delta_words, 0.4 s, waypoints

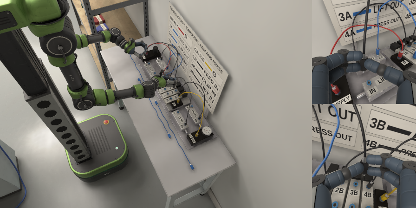R 121 1136 909, 87 31 39, 48 -32 -81, 3, tips 0 -9 127, 12 12 131, -12 11 131. L -53 1136 1148, 96 27 2, -3 20 -98, 3, tips 0 9 126, 12 -10 131, -12 -11 131. Base. Camera 2105, 0 84 54, 100 0 0

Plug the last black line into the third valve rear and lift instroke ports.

R right 15 away 4 tipaway 15 cw 10 tipright 6 close 3t500515490i500485491m500485490 L right 15 up 2 near 2 tipnear 6 ccw 5 tipright 10 close 3t500486490i500514491m500515490 B500500500
